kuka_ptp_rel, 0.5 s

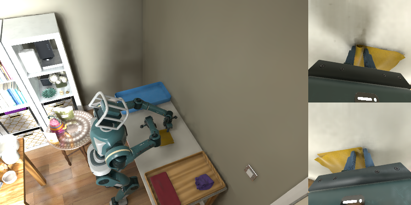R joints 83 -13 -112 68 -104 72 -90, 444 122 775, 23 -7 -97, 5 100 -6, 24. L joints 74 15 -90 51 -95 77 34, 581 113 774, -3 -6 -100, -5 -100 6, 24. Torso joints 356. Base. Camera -37 -936 2451, 27 62 -73, 93 -36 4

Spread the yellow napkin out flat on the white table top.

R: PTP_REL {A1 0.19, A2 0.01, A3 -0.27, A4 -0.14, A5 0.52, A6 1.24, A7 -0.12}
R: GRIP(14.9)
L: PTP_REL {A1 -0.23, A2 0.29, A3 0.67, A4 0.70, A5 0.56, A6 -0.71, A7 0.02}
L: GRIP(14.7)
